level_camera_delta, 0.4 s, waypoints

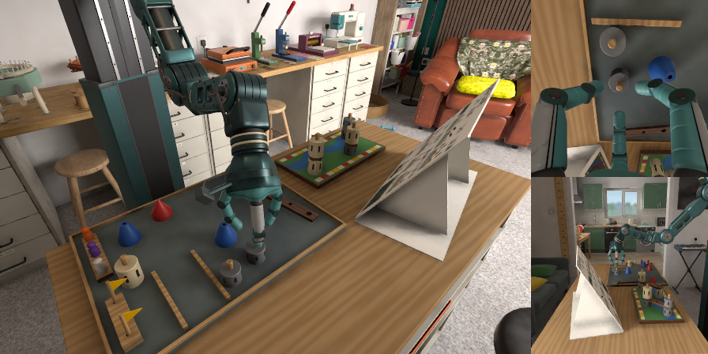R -27 378 397, 0 100 0, -18 0 98, 50, tips 0 -33 152, 29 17 152, -29 17 152. Base. Camera 470, -1 56 83, 100 2 0

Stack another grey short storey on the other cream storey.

R501542501500500499500t500500500i500500500m500500500
